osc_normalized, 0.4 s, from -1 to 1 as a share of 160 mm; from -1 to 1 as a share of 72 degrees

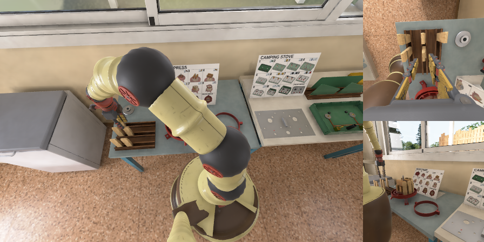R 522 337 958, 0 0 -100, 95 -31 0, 32. Base. Camera 37 172 1706, 44 -18 -88, -38 -93 1

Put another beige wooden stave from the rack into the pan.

[0.010, -0.001, -0.136, 0.000, 0.000, 0.000, 0.51, 0.000, 0.000, 0.000]
